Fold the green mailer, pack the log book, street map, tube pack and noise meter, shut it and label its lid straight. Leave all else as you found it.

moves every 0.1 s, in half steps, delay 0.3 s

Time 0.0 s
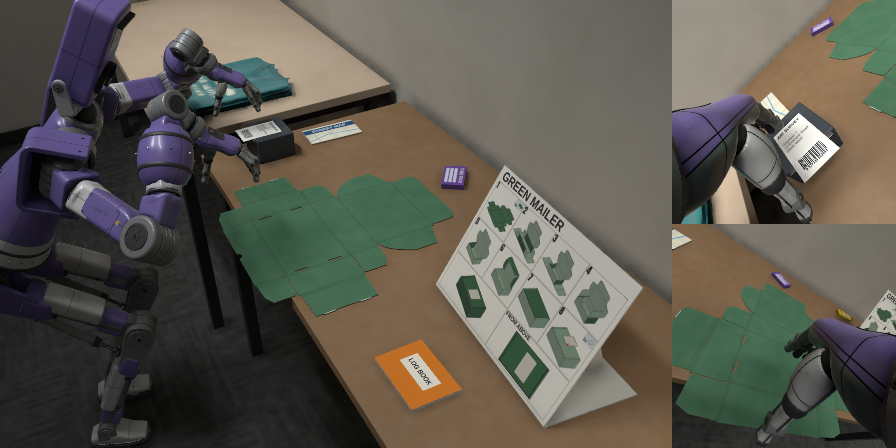C535 R422720615500600500599500516096t515488623i521606624m504606625r487607622e387720555 L414727716500600500401500484096t515512623i521394624m504394625r487393622e361727762

hold
R500494500 L500494500
R498482500e498482501 L498480500e499482498
R498464500e494466501 L498464500e495466497
R498450500500500498500e493456502 L498450500500500498500e495456495
R500448500e498456508 L500448500e500458492
R500450500e498458508 L502450500e500458492
R500454500e497456505 L500454500e498458493
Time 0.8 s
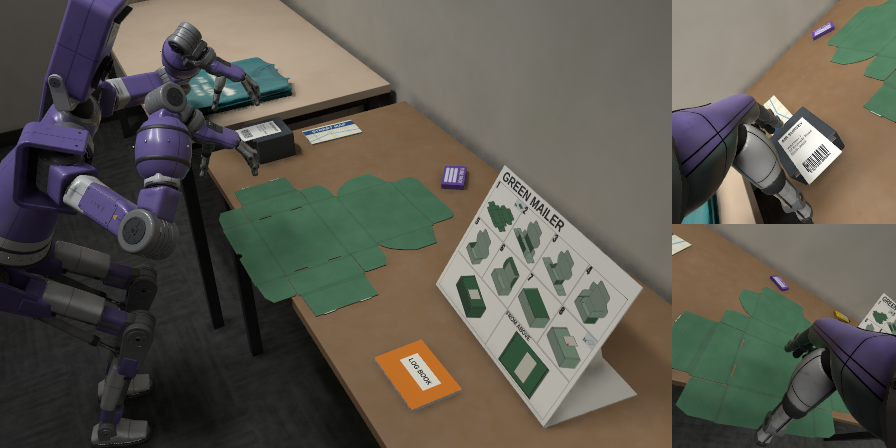C535 R421716615500600500599500516096t515488623i521606624m504606625r487607622e387716555 L414722716500600500401500484096t515512623i521394624m504394625r487393622e361723761

R500462500e495460503 L500462500e495462497
R502460500e495462503 L500462500e495462497
R502458500e497460503 L500458500e497460495
R500458500e495460503 L502458500e497460495
R500472500e490466498 L502472500e492468498
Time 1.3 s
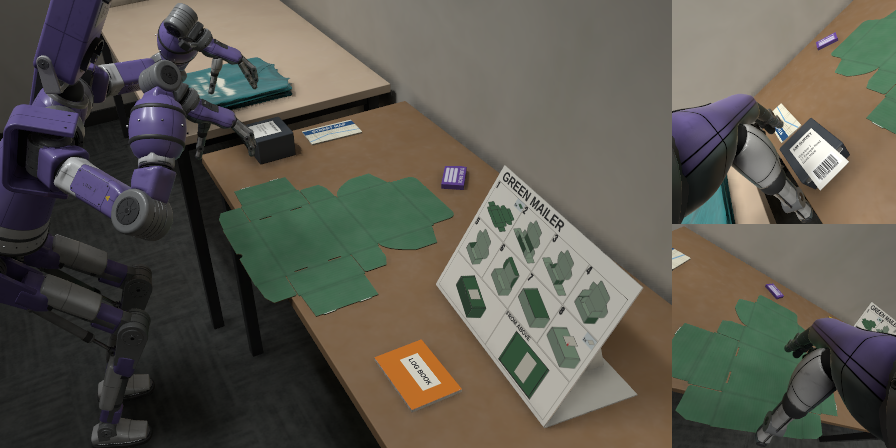C535 R421702615501600500599499516096t515488623i521606624m504606625r487607622e386705556 L414709716501600500401501484096t515512623i521394624m504394625r487393622e360712760

R502488500500500502500e493480496 L502488500500500502500e492482500
L500500500
hold
hold
hold
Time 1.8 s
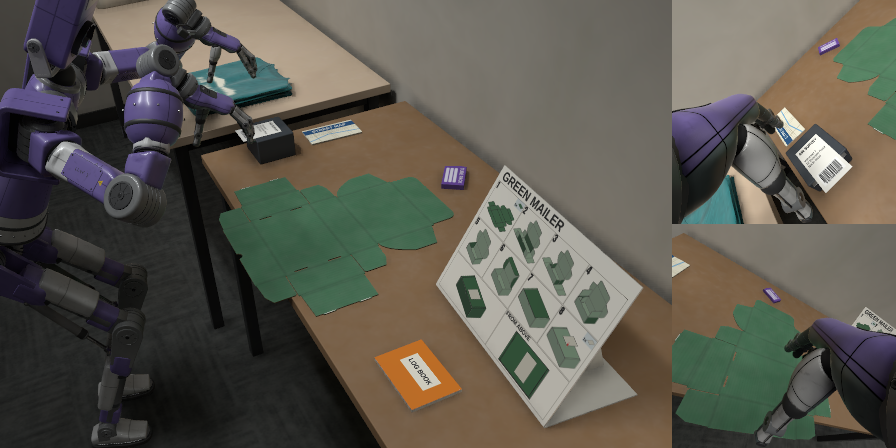C535 R422695615500600500599500516096t515488623i521606624m504606625r487607622e385696556 L415702716500600500401500484096t515512623i521394624m504394625r487393622e359703759

hold
B500499501
B501496502
B501492503
B502488504
B502485505
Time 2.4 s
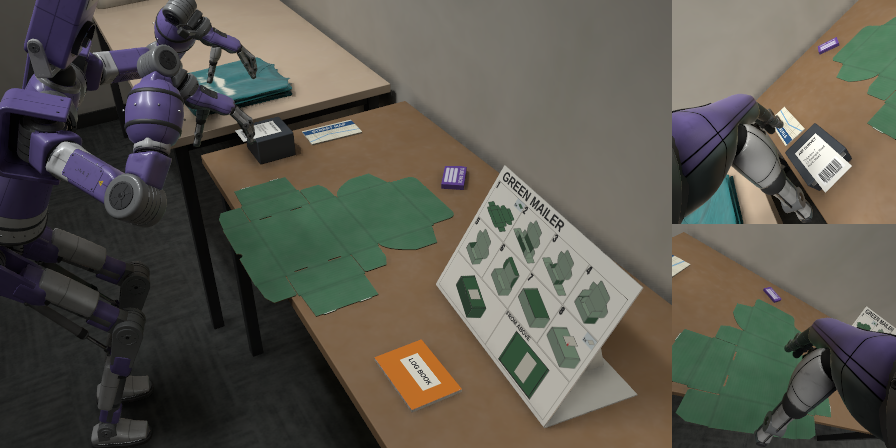C535 R422695615500600500599500516096t515488623i521606624m504606625r487607622e385697556 L414702716500600500401500484096t515512623i521394624m504394625r487393622e359703759

B503483506
B503480507
B504477508
B504474509
B504471510
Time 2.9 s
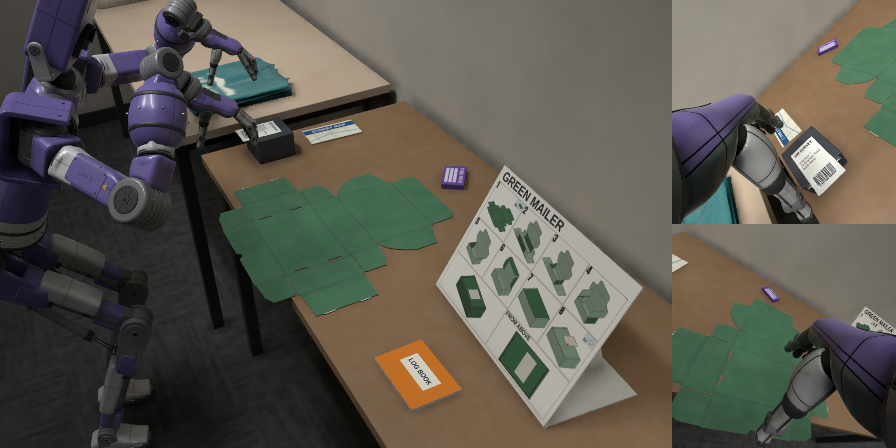C535 R424695611500600500598500518096t515488623i521606624m504606625r487607622e388696552 L415702712500600500402500483096t515512623i521394624m504394625r487393622e359703754

B505468512
B506467512
B506465513
B506464513
B506462514
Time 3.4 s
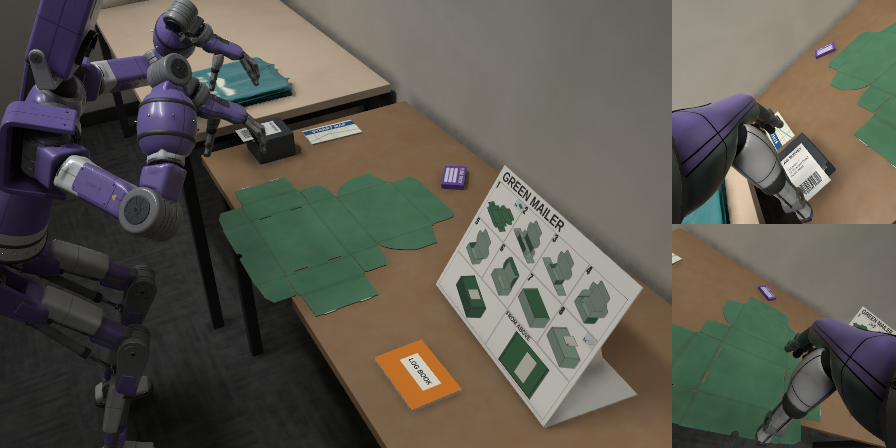C535 R430695602500600500598500521096t515488623i521606624m504606625r487607622e396696541 L418702703500600500402500479096t515512623i521394624m504394625r487393622e360703742

B506461514
B506461514
B507460515
B507459515
B507459515
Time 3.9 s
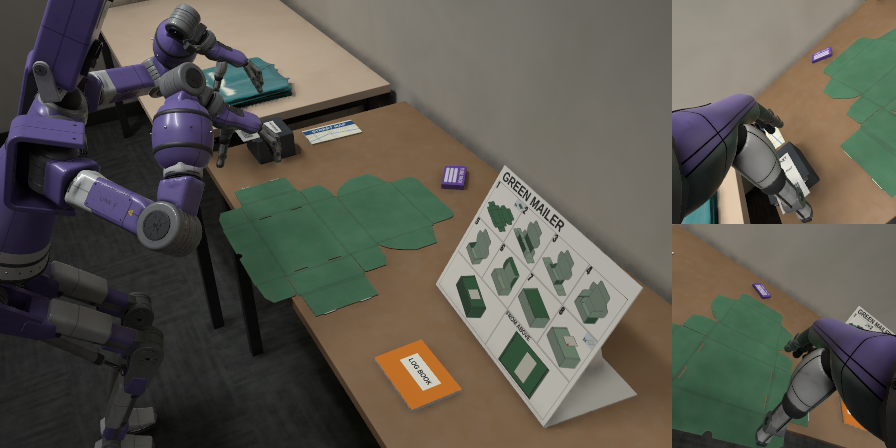C535 R438695592500600500597500525096t515488623i521606624m504606625r487607622e408696528 L421702691500600500403500475096t515512623i521394624m504394625r487393622e362703727

B506460514
B506460514
B506462514
B506463514
B506464513
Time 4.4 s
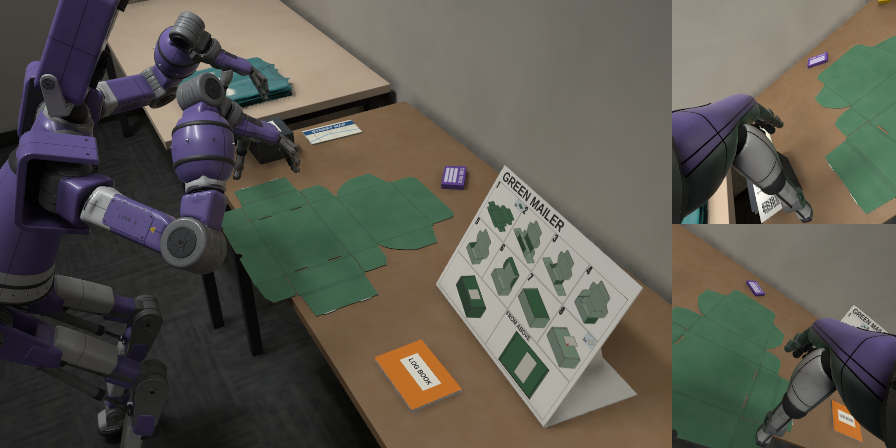C535 R449695578500600500595500531096t515488623i521606624m504606625r487607622e422696514 L426702676500600500405500469096t515512623i521394624m504394625r487393622e365703710

B506466512
B505468512
B505470511
B504472510
B504475509
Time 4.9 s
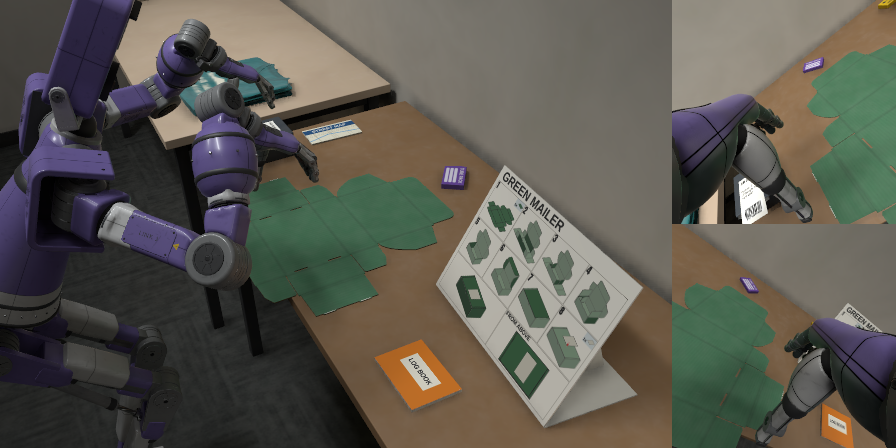C535 R459695566500600500593500535096t515488623i521606624m504606625r487607622e434696501 L431702664500600500406500465096t515512623i521394624m504394625r487393622e368703694

B504478508
B503481507
B502484506
B502486505
B502490503
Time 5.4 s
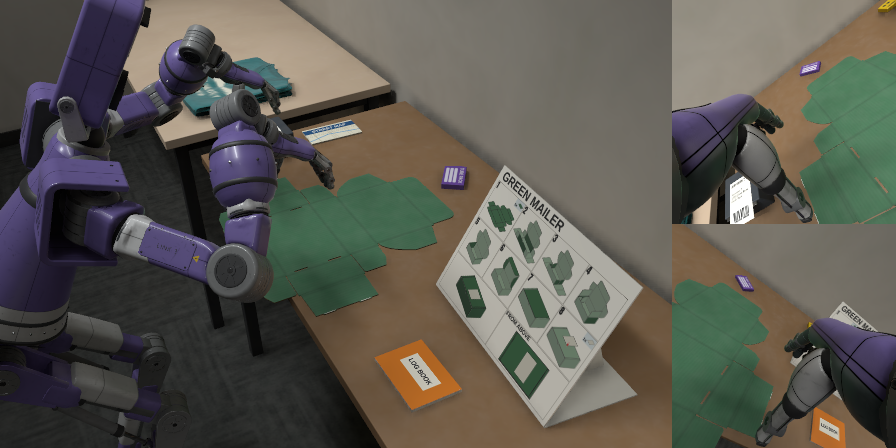C535 R466695559500600500592500539096t515488623i521606624m504606625r487607622e444696493 L435702655500600500408500461096t515512623i521394624m504394625r487393622e371703683

B501494502
B500497501
hold
hold
hold
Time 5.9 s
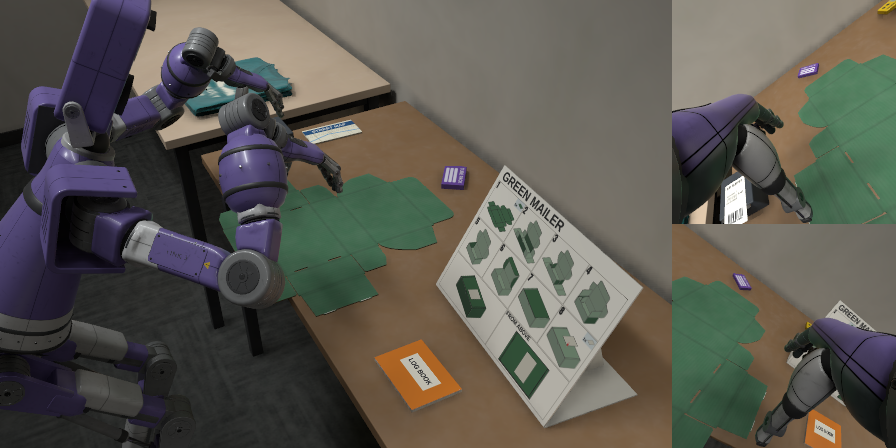C535 R470695555500600500592500540096t515488623i521606624m504606625r487607622e449696489 L437702651500600500408500460096t515512623i521394624m504394625r487393622e373703678

hold
hold
hold
B493500500
B479499501
B464498502
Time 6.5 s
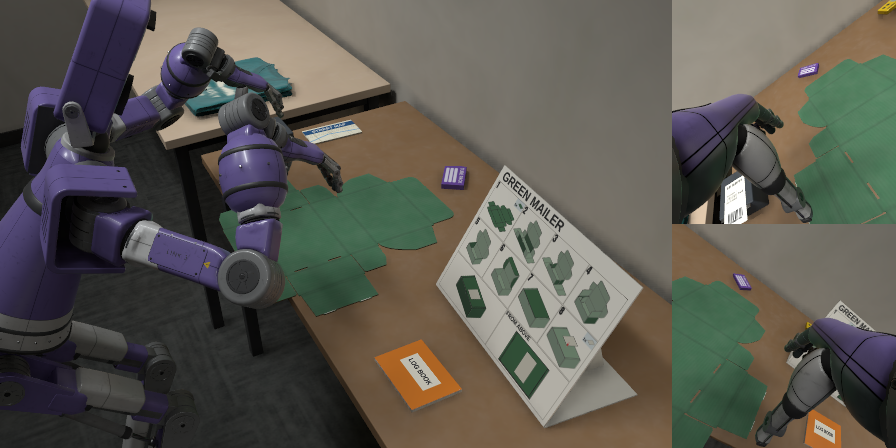C535 R470695555500600500591500540096t515488623i521606624m504606625r487607622e449696489 L437702651500600500408500460096t515512623i521394624m504394625r487393622e373703678

B458498502
B463499502
B478499501
hold
hold
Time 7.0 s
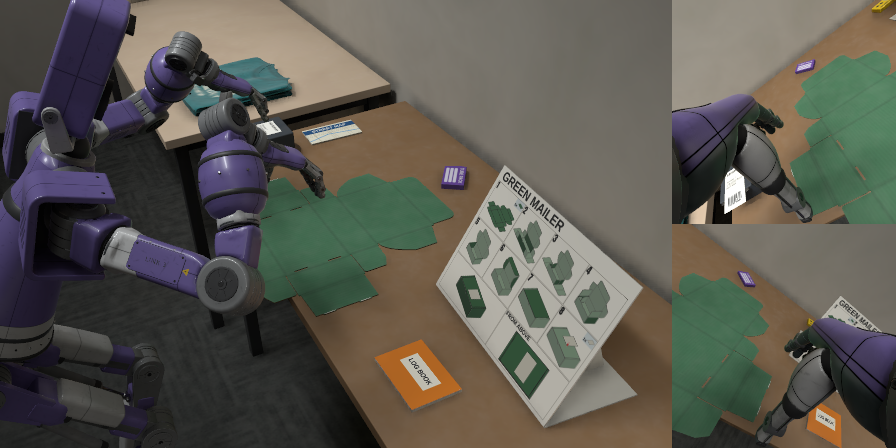C535 R458695550500600500591500541096t515488623i521606624m504606625r487607622e438696484 L426702646500600500409500459096t515512623i521394624m504394625r487393622e361703673

hold
hold
hold
hold
hold
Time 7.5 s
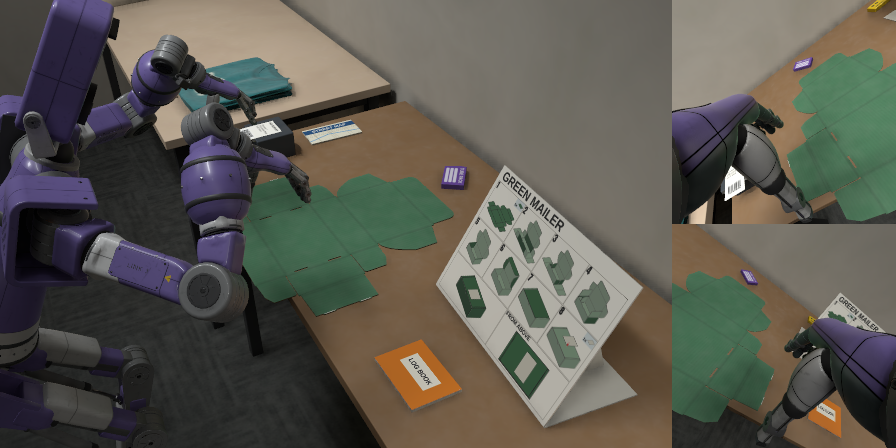C535 R454696548500600500591501541096t515488623i521606624m504606625r487607622e433697482 L421702644500600500409500459096t515512623i521394624m504394625r487393622e356703670

R503522519500484500500e495500488 L493520494501512494500e466508512
R505544538500468500500e489500477 L484540490501522486500e431518522
R507556547500464500500e488506481 L478552488502526484500e414528522
R508556549500462500500e493518494 L477554486500528484500e412530515
R511556548502462500500 L479552486500528484500
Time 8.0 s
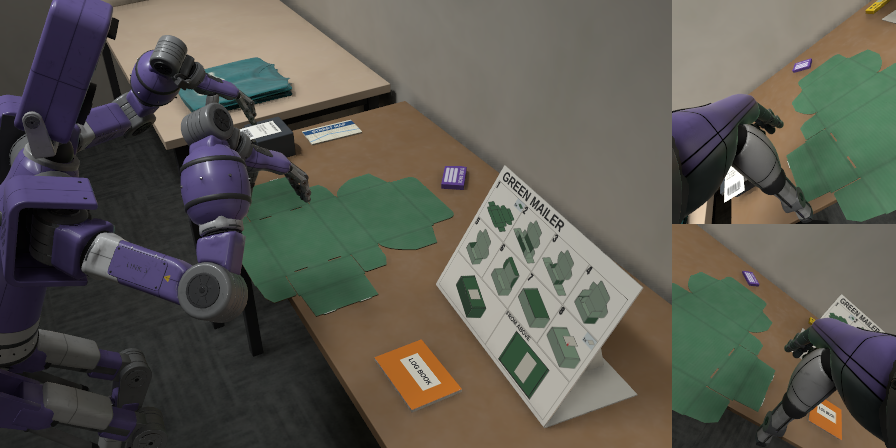C535 R454697550500600500589500545096t515488623i521606624m504606625r487607622e433696481 L421703643501600500408501462096t515512623i521394624m504394625r487393622e354704671

R508560549502460500500 L481552487502528484500
R507558547502462500500 L481548487502528484500
R507556547500462500500e500540525 L481548485500528484500
R506556549500462498500 L481552487500528484500
R506554549502462499500 L480554489502526484500
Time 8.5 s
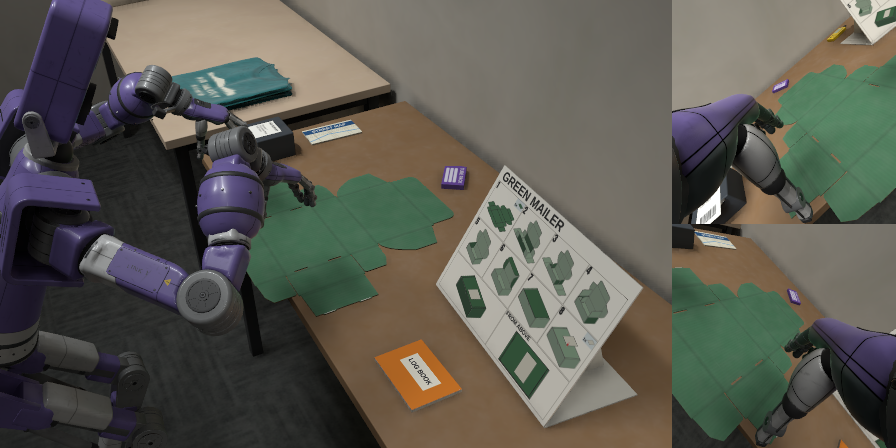C535 R456712562499600499569501573096t515488623i521606624m504606625r487607622e432702480 L416717640516599500402516486096t515512623i521394624m504394625r487393622e331711675

R507552545502462500500 L482552489502526484500
R506554543500462500500 L481552485500526484500
R507554545500464500500 L477558476499518479500
R507554547500464500500 L470566462496508476500
R508556549500462498500 L463570450492506473500
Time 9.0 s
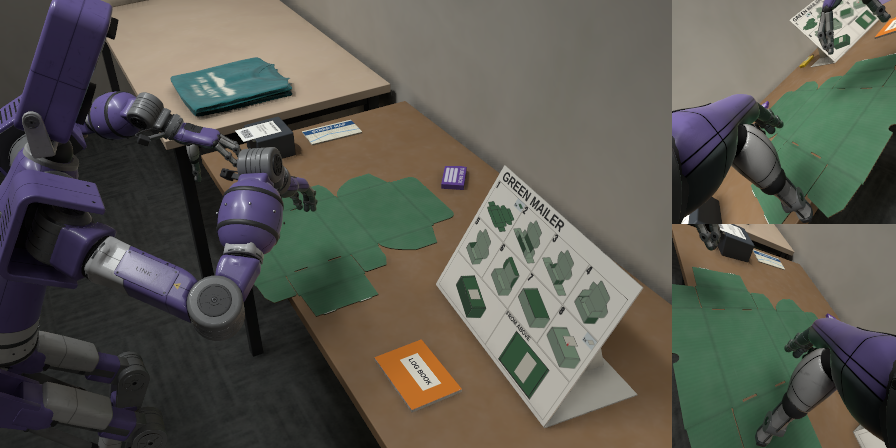C535 R458726575499600500540500592096t515488623i521606624m504606625r487607622e432710488 L411730636530595496405530511096t515512623i521394624m504394625r487393622e308709674

R507554547500462498500 L461568451492504475500
R507552545502462500500 L458570455494504476500
R507552545500462500500 L458572455496502476500
R507554545500462498500 L460572455496502476500
R506554543500466498500 L463572456494502476500
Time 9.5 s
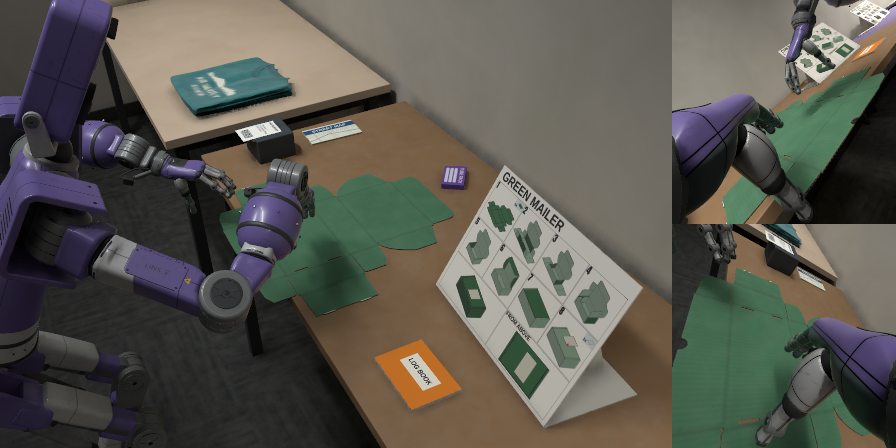C535 R460741587500600499506501600096t515488623i521606624m504606625r487607622e433716499 L404746626549586489415550518096t515512623i521394624m504394625r487393622e292713667

R506550526500478500500 L479574460494500476500
R503540511 L497572462496496476500
R502524500 L505570464495494478500
R500512500 L502566466495494480500
R500508500 L501542478497496487500
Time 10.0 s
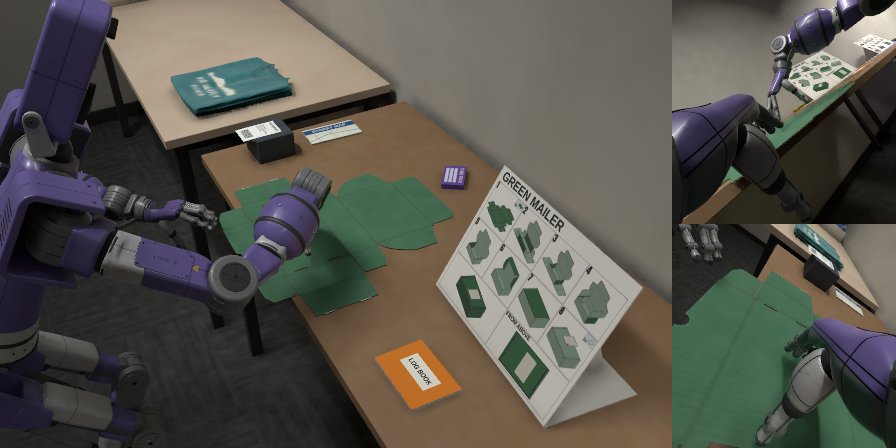C535 R462753597500600500477500597096t515488623i521606624m504606625r487607622e433719514 L395763615565574484428567517096t515512623i521394624m504394625r487393622e276730643

R500508502
L500502500
hold
hold
R500506498 L514504503
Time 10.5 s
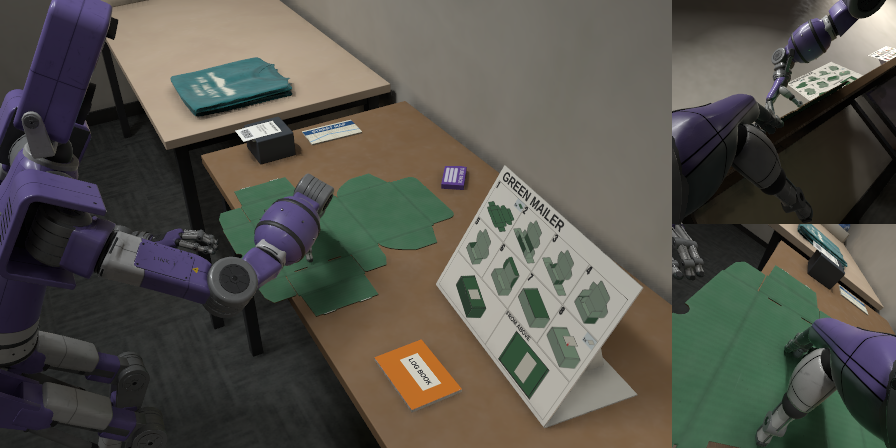C535 R462758598500600500476500597096t515488623i521606624m504606625r487607622e432721514 L396777608578561486440579512096t515512623i521394624m504394625r487393622e276741627

R500508498 L528506505
Rm500501500 L536506505
R500508500498500500500 L536506503
Rm499501501 L536506503
L532504504
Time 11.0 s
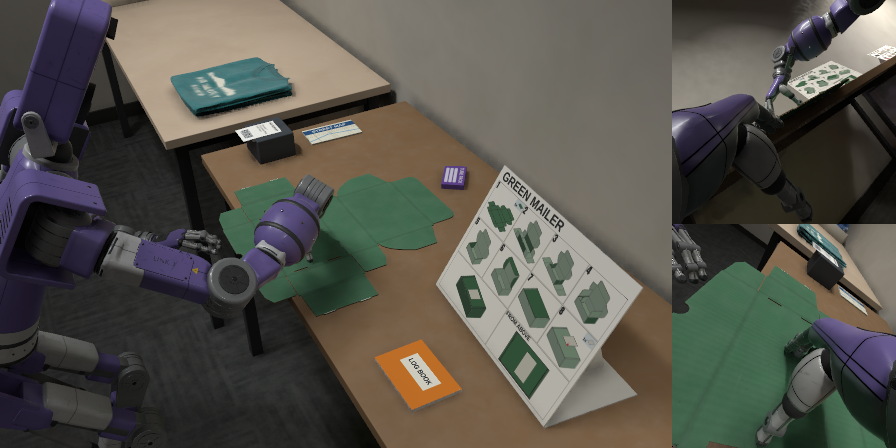C535 R462759598500600501476499597096t515488623i521606624m504606625r487607622e432721514 L399777608577562485440579512096t515512623i521394624m504394625r487393622e279743628

L518494500
Rm499501501 L502480499
L496468499500500502500
L497460503499500504500r500498499
L501458504501500506500
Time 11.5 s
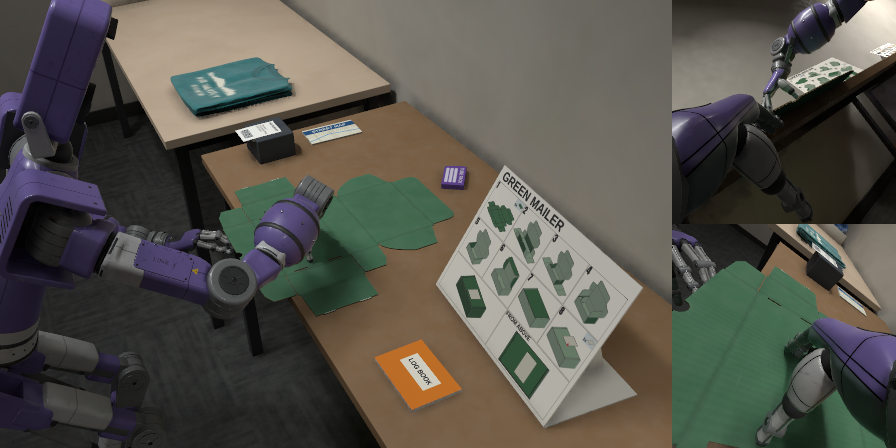C535 R462759598500600501475499597096t515488623i521606624m504607625r487607622e432721514 L407778609577562485440579512096t515512623i521394624m504394625r488394622e285747629

L505456505502500509500r500496499
R499512498m501499500 L511456507504500509500
L515456508503500511500m500499500r500494498
L518460511502500515500r500493498
L524460512504502517500
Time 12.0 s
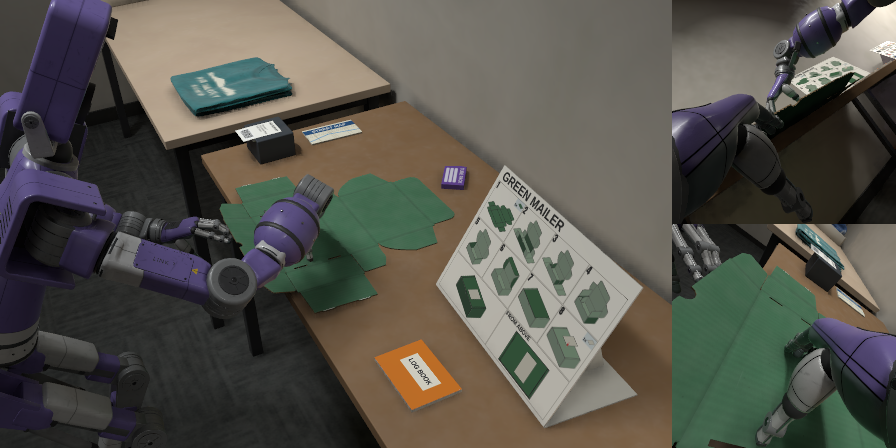C535 R462758598500600502476498597096t515488623i521606624m503608625r487607622e432721514 L406769609574566486436576512096t515512623i521394624m504394625r488397623e284744633

Rm502498501 L526464513506502518500r499492497
L528466513505500520500
Rt501500500 L530472513503500519500
Rm502497501 L533478516504500517500r499492497
L534482519506502518500r499490497
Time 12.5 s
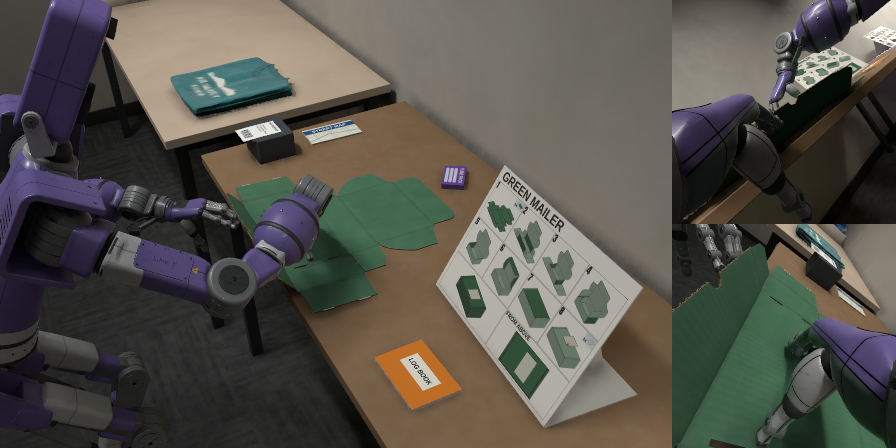C535 R462758598501600501476499597096t515488623i521606624m503608625r487607622e432721514 L410759612565575487426566514096t515512623i521394624m504394625r488395623e291741644

Rm503496502 L534486519505502520500
L531492516504500517500r499491497
Rm502496501 L526496513502500515500
Rm501496501 L517500508
Lr500496499
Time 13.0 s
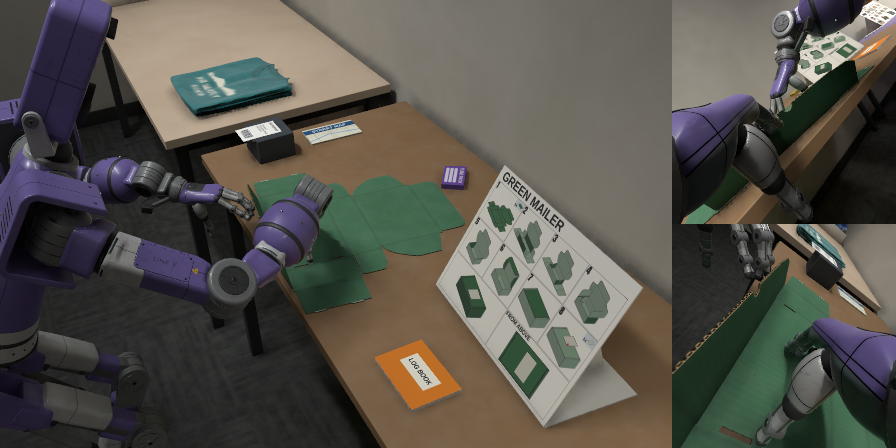C535 R462759598500600501476499597096t515488623i521606624m504608625r487607622e432721514 L418754616551586490416552516096t515512623i521394624m504394625r487392621e306738656

L504502501r500497499
Rm500496501
Lr499498500
R500510498495500505500 Lr499499500
R500512498494500509500t499500500
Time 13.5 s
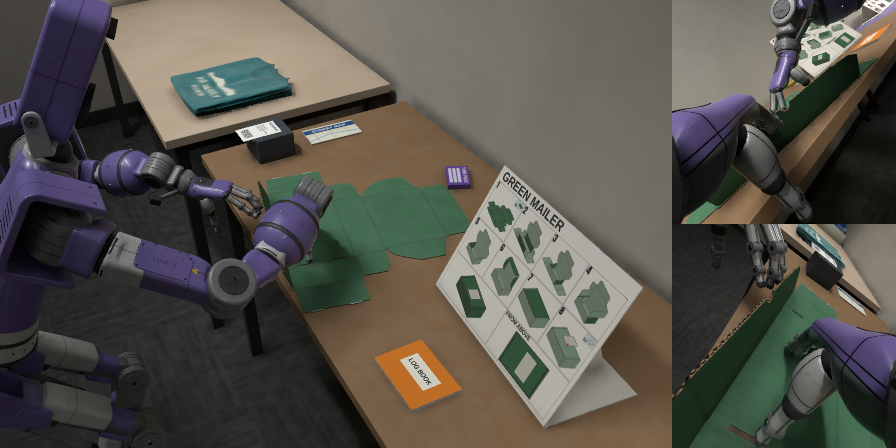C535 R462759598500600501476499597096t516488623i521606624m505607625r487607622e432721514 L421753618545589491413546517096t515512623i521394624m504394625r488390621e312737658

R500514498494500509500
R500516498494500509500 L504502501500500502500r499499499
Rm500497501 L514496503501500506500
R500516498 L523488508502500509500
L527488509501498511500
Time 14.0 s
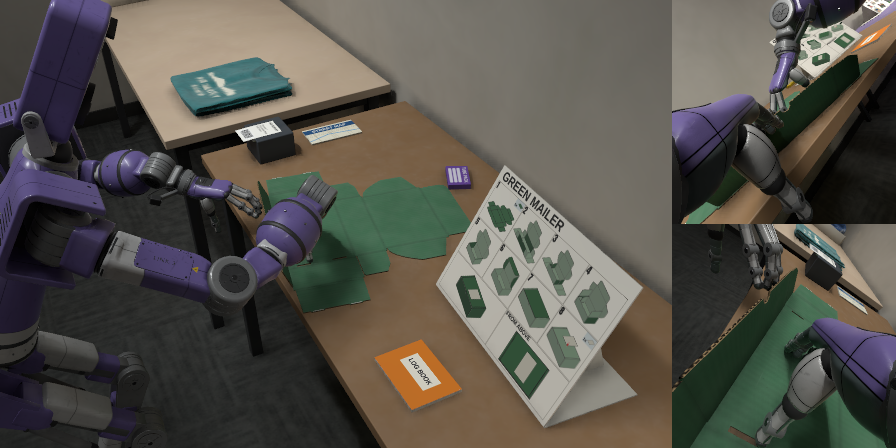C535 R462759598496600501476498597096t515487623i521606624m504606625r487607622e432721515 L421753617545589491413546517096t515512623i521394624m504394625r488392621e312737658

Rm500498501 L529490507501498511500r499496499
L527494507502500509500
Rt500501500 L529496507502500509500r499495499
L527500507501500511500
Rm500498502 L527502507501500511500r498494499
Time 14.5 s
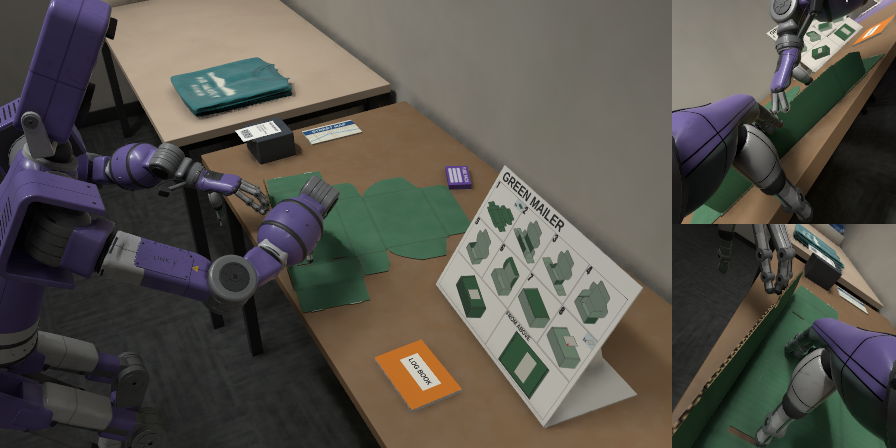C535 R462759598494600501476497597096t515487623i521606624m504606625r487607622e432721516 L425751619538592493410539517096t515512623i521394624m504394625r488395622e320737660

L527504507501500511500
L525506506501500511500
L517504504r499495499
R499516498493500502500
Rt501500500
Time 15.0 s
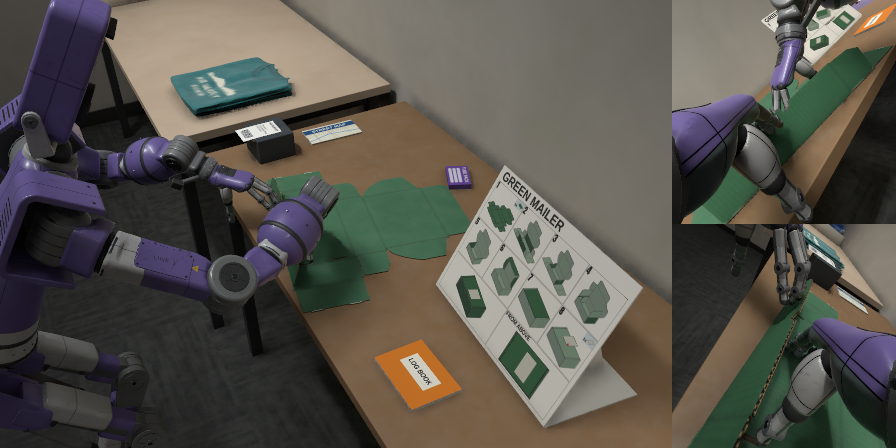C535 R462759598494600501476497597096t515488623i521606624m504606625r487607622e432721516 L431750620531595495407531518096t515512623i521394624m504394625r487393622e330736660

L503504503
Lr500495498
Rt500501500
hold
Rt500502500
hold
Rt501503500 Lr499496498
Rt501503501
Rt501503501m499498501
Rt500503501
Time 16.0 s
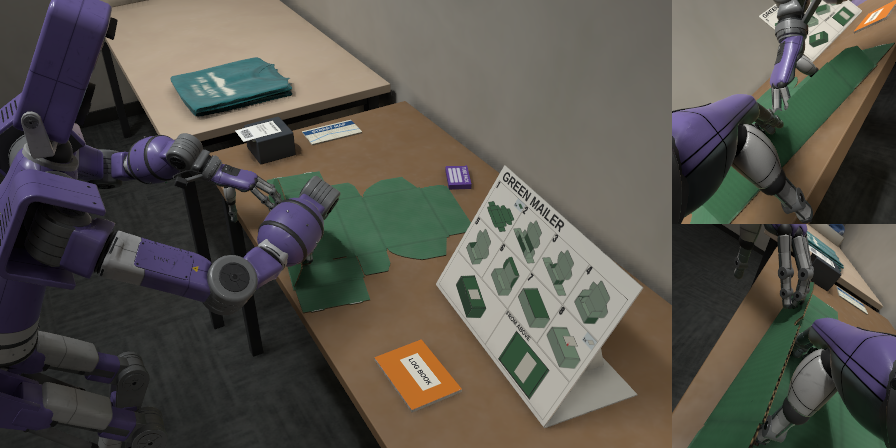C535 R462759598494600502476497597096t515489623i521606624m504606625r487607622e432721516 L432750620529596495406529518096t515512623i521394624m504394625r487393622e333736660

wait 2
Lr500496499
L501502502
Rt500501500m500498502 L492500500
L482498500
L476498498
L475500500
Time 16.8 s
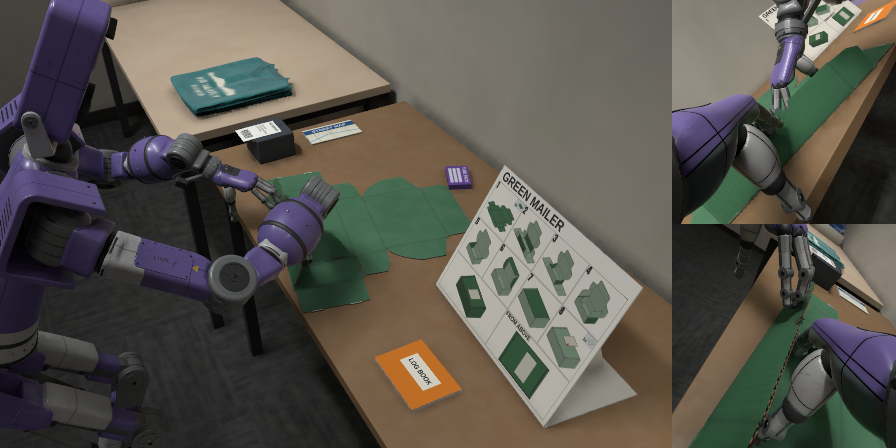C535 R462759598494600501476497597096t516491623i521606624m504607625r487607622e432721516 L432750620529596495406529518096t515512623i521394624m504394625r488393621e333736660

Rt500501501m500498501 L471496509500508502500r499497499
L467492517500514502500
L468488521498516500500
Rt500501500 L473490516498514500500r499499500
L485494511500510500500r499500500
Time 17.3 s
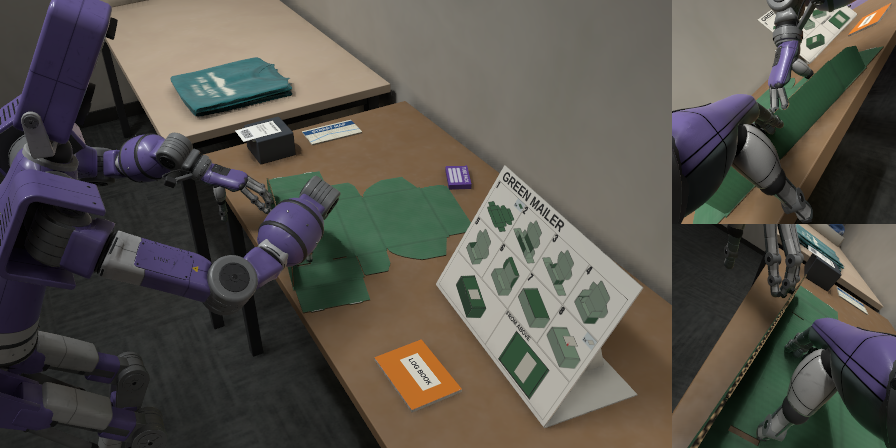C535 R462759598494600502476497597096t516492623i521606624m504606626r487607622e432721516 L425749620529596494406529520096t515512623i521394624m504394625r488391621e327734662

Lr500502501
hold
Lr501502501
hold
Rm500499501
